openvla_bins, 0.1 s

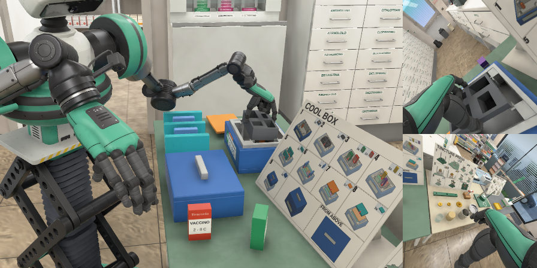R -123 83 590, -1 91 41, 81 25 -53, 96, tips 15 -12 123, 21 106 124, 4 106 125, -13 107 122, -28 104 102. L 203 -48 1304, -8 88 47, -99 0 -15, 56, tips 15 1 125, 15 -94 126, 6 -45 63, -10 -43 56, -22 -42 51. Base. Camera 630, 1 -91 -41

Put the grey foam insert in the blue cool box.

128 128 128 128 128 128 255 128 128 128 128 128 128 128 128 128 128 128 128 128 128 128 128 129 127 128 128 127 108 128 128 128 128 128 128 128 128 128 128 128 128 128 128 128 128 128 128
